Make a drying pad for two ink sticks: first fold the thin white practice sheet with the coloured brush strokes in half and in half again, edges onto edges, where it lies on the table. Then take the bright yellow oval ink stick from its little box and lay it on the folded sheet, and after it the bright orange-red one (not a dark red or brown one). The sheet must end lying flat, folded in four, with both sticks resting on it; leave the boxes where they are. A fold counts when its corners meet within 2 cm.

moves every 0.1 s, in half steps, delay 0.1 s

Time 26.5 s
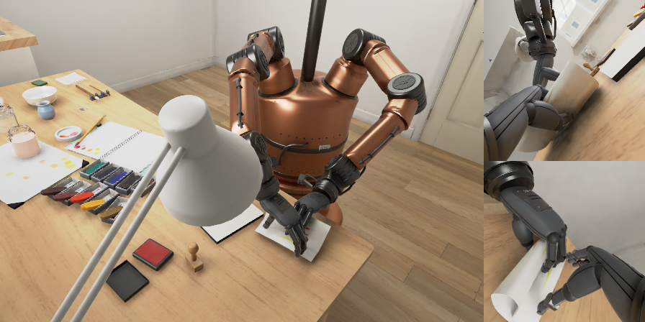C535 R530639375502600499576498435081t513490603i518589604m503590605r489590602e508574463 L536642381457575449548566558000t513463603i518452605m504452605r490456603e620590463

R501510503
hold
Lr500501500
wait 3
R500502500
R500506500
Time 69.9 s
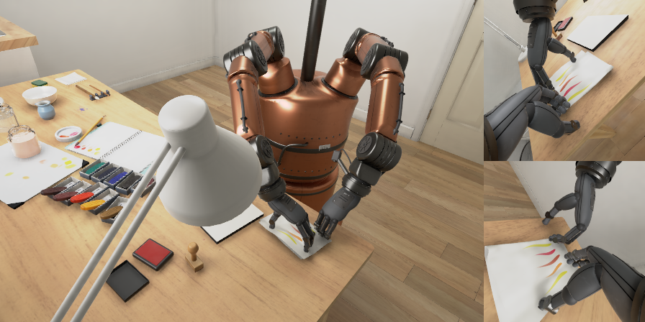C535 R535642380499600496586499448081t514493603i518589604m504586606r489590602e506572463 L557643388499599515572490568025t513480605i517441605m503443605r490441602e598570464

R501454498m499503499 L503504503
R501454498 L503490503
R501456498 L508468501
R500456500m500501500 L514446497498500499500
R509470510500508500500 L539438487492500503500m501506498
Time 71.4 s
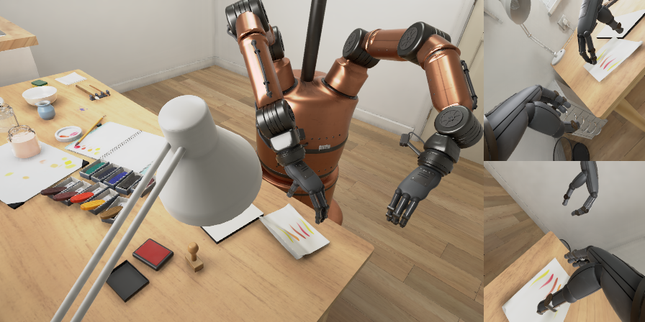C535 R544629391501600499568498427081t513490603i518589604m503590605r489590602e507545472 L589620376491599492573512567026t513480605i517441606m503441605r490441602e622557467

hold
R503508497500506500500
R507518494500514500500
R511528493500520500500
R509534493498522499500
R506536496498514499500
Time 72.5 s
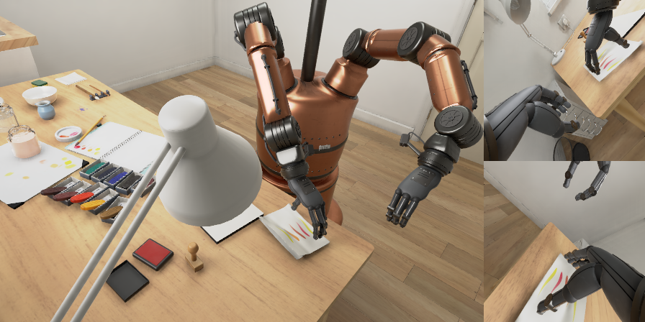C535 R546639389501600498555498417081t513490603i518589604m503590605r489590602e512549469 L589620376491599492573512567026t513480605i517441606m503441605r490441602e621557467

hold
R499506502
R499514502498500499500
R499518502
R500516500
hold
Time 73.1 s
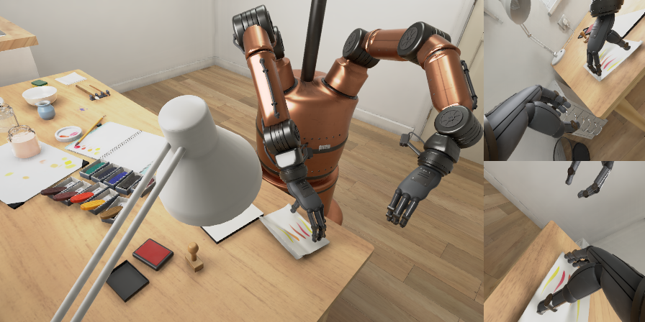C535 R546642389502600497555497417081t513490603i518589604m503590605r489590602e511552468 L589620376491599492573512567026t513480605i517441606m503441605r490441602e621557467

hold
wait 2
R499500502
R499502502
R500506500
R500508500
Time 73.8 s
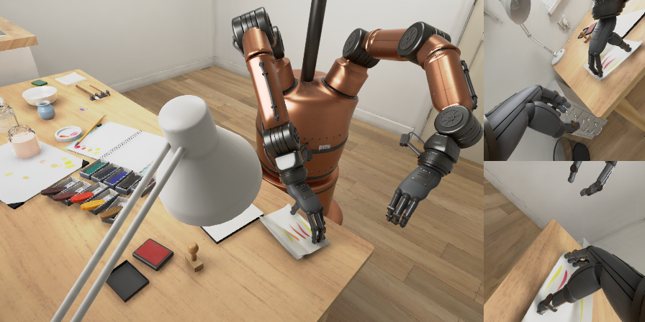C535 R546643389502600497555497417081t513490603i518589604m503590605r489590602e511552468 L589620376491599492573512567026t513480605i517441606m503441605r490441602e621557467

R500506500
R499506502
R499508502
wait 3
Rt500508502i500495501m500495500r500495500
hold
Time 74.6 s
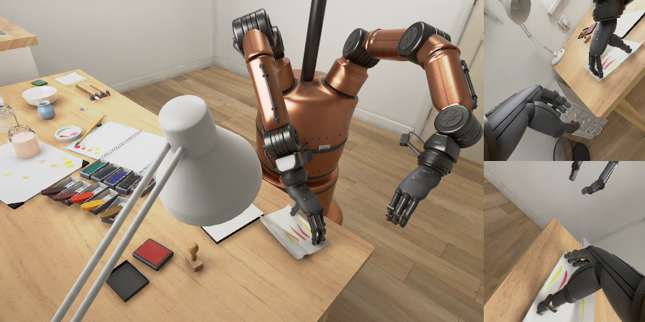C535 R546644389501600497555497417081t513489603i518588605m503589605r489589602e511553467 L589620376491599492573512567026t513480605i517441606m503441605r490441602e622557467

Ri500494501r500495500
Rt500507501m500495500r500496500
Ri500499500m500499500r500495500
R500508500t500511503i500497501m500498501
Rt500516503i500494501m500496501r500497500
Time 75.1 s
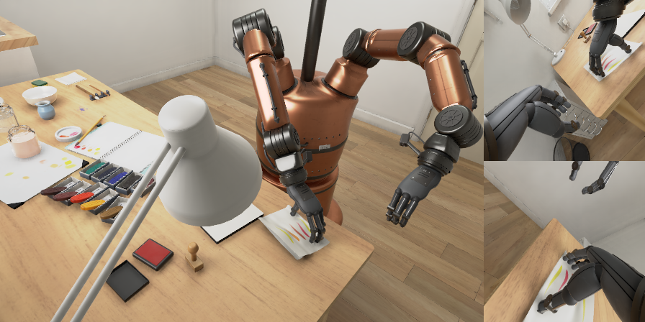C535 R546644389501600498555497417081t513491603i518583605m503587605r490581602e511553467 L589620376491599492573512567026t513480605i517441606m503441605r490441602e621557467

Rt500518503i500493501m500495501
hold
R500508500m500497500
hold
Ri500499500r500499500
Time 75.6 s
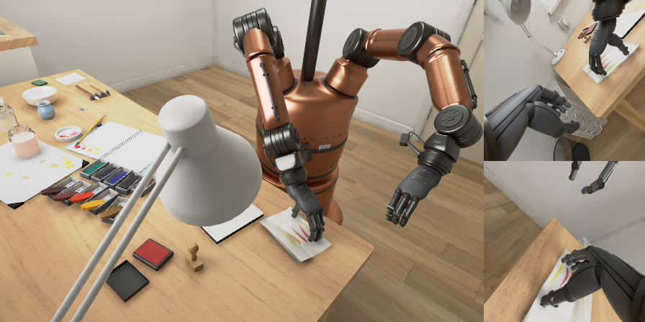C535 R546644389501600498555498417068t512499605i518576606m503582606r490579602e511552467 L589620376491599492573512567026t513480605i517441606m503441605r490441602e621557467

Rt501511501i500498500m500499500
Rr500499500
Rm500499500r500499500
Rt501509500
Rt501507500i500501500r500499500
R500498500500500500500t501504500i500502500r500499500
R502496501499500497500t501502500i500502499r500498500
R503492499r500498500
R499484502t500498500r500498500
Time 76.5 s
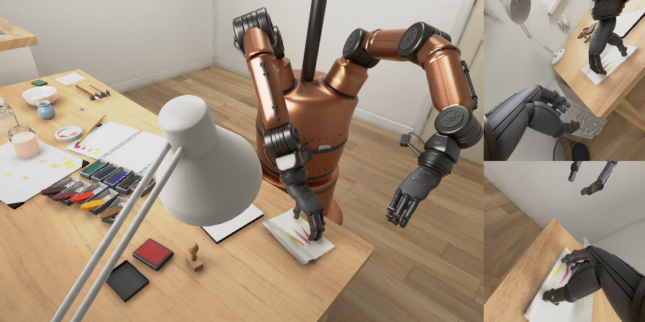C535 R546643389502600498555497417062t513504605i518576606m503581606r490576602e511552468 L589620376491599492573512567026t513480605i517441606m503441605r490441602e622557467

R499482502r500498500
R502490501t500494500i500505500m500501500r500506500
Rr500507500
Rt500496499
hold
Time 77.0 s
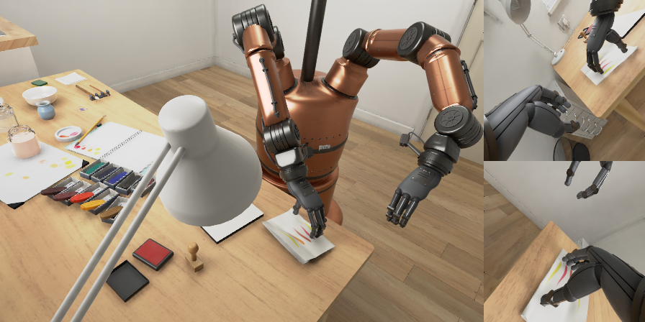C535 R546641389502600498555497417070t513498605i518581606m503582606r490581602e511550468 L589620376491599492573512567026t513480605i517441606m503441605r490441602e621557467

Rt500497500i500503500m500503500r500504500
R500498500502500501500t500492499i500508499m500508500r500508500
R503494499503500503500
R506494496
R505498491
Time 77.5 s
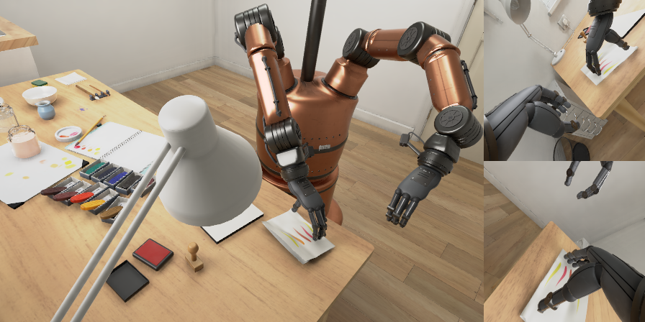C535 R547640388501600499555499417081t513491604i518589604m503589606r490589602e513550468 L589620376491599492573512567026t513480605i517441606m503441605r490441602e621557467

R505500493
Rt500499500
R500498500
hold
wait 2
R503504497500498500500
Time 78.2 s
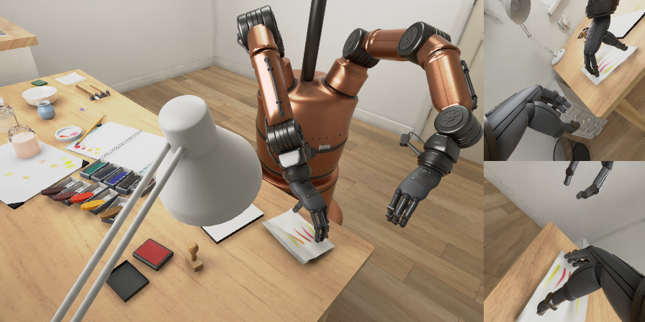C535 R547640387501600499555499417081t513489603i518589604m503590606r490590602e514551468 L589620376491599492573512567026t513480605i517441606m503441605r490441602e621557467

R505508493501496498500
R504512495
R503512499
hold
hold
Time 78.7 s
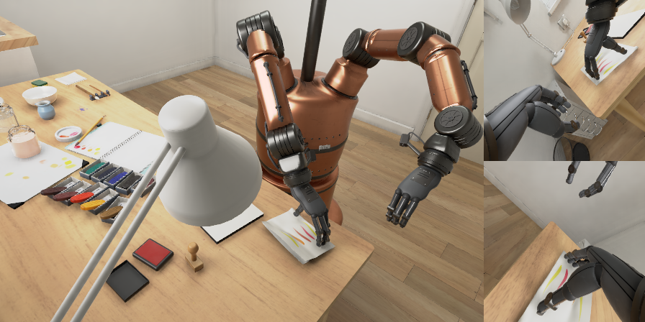C535 R548643386501600499557499418081t513489603i518589604m503590606r490590602e513554466 L589620376491599492573512567026t513480605i517441606m503441605r490441602e621557467

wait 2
R499500502
R499504502
R500508500
R500510500
R500510500
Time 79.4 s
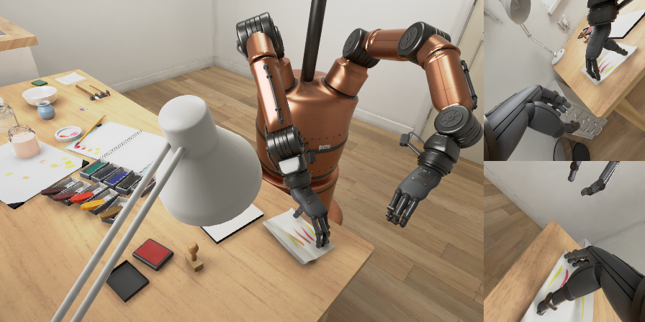C535 R548644386501600499557499418081t513489603i518589604m503590606r490590602e513555466 L589620376491599492573512567026t513480605i517441606m503441605r490441602e621557467

R499510502
R499512502
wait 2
Rt500507501i500493501m500495500r500495500
hold
Ri500494500m500495500r500495500
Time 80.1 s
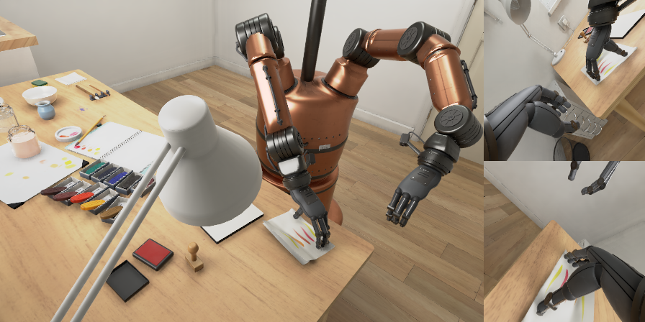C535 R548644386502600498557498418081t513489603i518587605m504589605r490588602e513555466 L589620376491599492573512567026t513480605i517441606m503441605r490441602e622557467

Rt500506502i500497500m500494501r500496500
R499512502m500493501
Rr500498500
hold
Rt500504501m499494501
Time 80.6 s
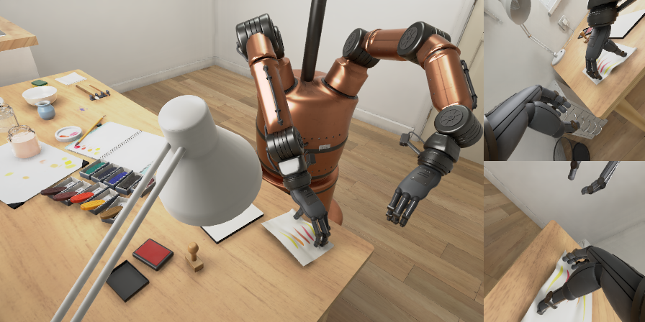C535 R548644386501600499557498418081t513490603i518581605m504587605r490582602e513555466 L589620376491599492573512567026t513480605i517441606m503441605r490441602e621557467

Rt500506502i500498501m499498501r500495500
Rt500510503i500496501m500496501
Rt500515503i500493501m500495501
Rt500516502i500493500
R499512504
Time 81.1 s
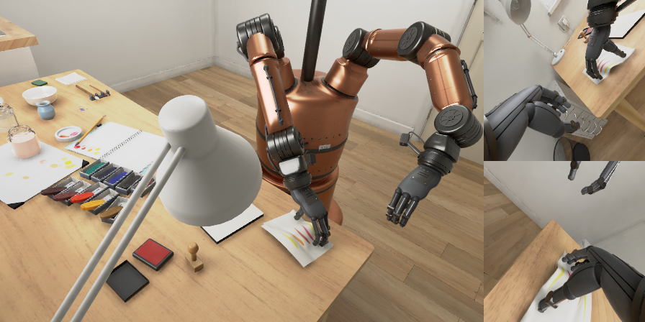C535 R548644386501600499557498418076t512493604i517578606m504585605r490577602e513555466 L589620376491599492573512567026t513480605i517441606m503441605r490441602e621557467

hold
Rt501510501i500497500m500496500r500499500
Rt501510501i500497500r500498500
Rt501509501i500498500
Rt501506500r500498500
Rt501504500i500501500m500499500
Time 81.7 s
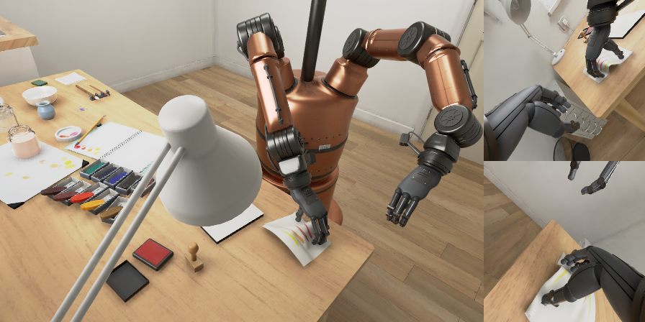C535 R548644386501600499557499418064t512500605i517572606m504581605r490574602e514555466 L589620376491599492573512567026t513480605i517441606m503441605r490441602e621557467

Rt501503500i500502500
Rt501502500r500498500
R501512503t501504500i500501500m500498500
Rt501509501i500498500m500497500
R501512503502498501500t501512501i500496500m500495500
Rt501513501i500496500r500499500
Rt501512500i500496500
R499510502t501511500i500496500m500497500r500498500
Rt501510500i500496500m500497500r500497500
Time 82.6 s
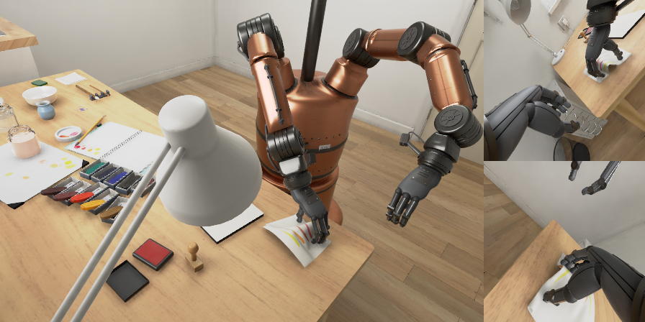C535 R548644386501600500557499418057t512504605i517570606m504577605r490572602e514555466 L589620376491599492573512567026t513480605i517441606m503441605r490441602e622557467

Rt501510499i500494499m500495500r500496500
Rt501510499r500496500
Rt501511499i500494499m500495500r500495500
Ri500495500m500494500r500494500
Rt500506499r500494500
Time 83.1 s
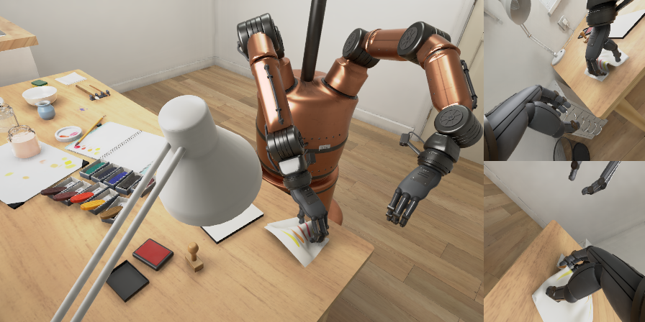C535 R548644386501600500557499418041t513513604i517562605m504571605r490567602e514555466 L589620376491599492573512567026t513480605i517441606m503441605r490441602e622557467

Rt500504500m500496500r500494500
Rt500502500m500497500r500495500
Rt500501500r500495500
Rm500498500
hold
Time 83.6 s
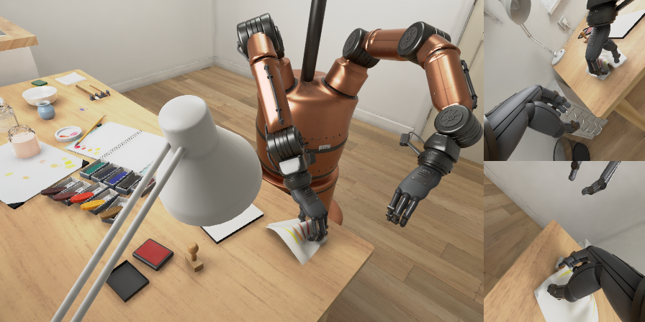C535 R548644386501600499557499418034t513515604i517559605m504566605r490560603e514555466 L589620376491599492573512567026t513480605i517441606m503441605r490441602e622557467

Rr500497500
hold
R500498500t500499501i501502501m500501501r499500500
R499494502t500491502i501511502m500508501r499510501
R499488502t500482501i500518502m500517501r500519501
